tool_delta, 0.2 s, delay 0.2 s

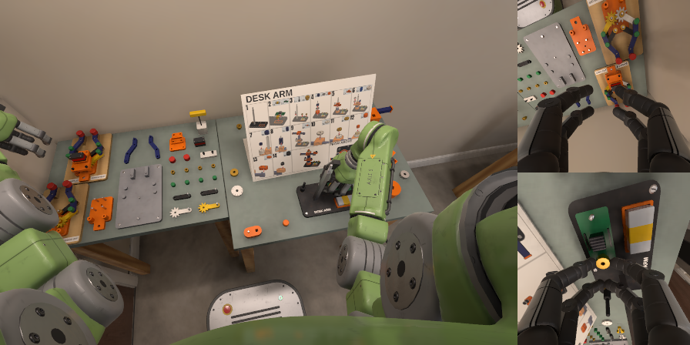R 228 738 371, -25 97 0, 0 0 -100, 19, tips 19 -18 146, 18 17 146, -18 8 146, -18 -6 146. L -579 530 376, 3 99 16, -99 0 16, 30, tips 18 23 147, 18 -23 146, -18 -22 146, -18 23 147. Base. Camera 784, 0 87 49, 100 0 0

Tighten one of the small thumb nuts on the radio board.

R504510500478499416510t499494501i500504501m500511501r500487500 L500500500500500500501t500500500i500499500m500500500r500500500 B500500500
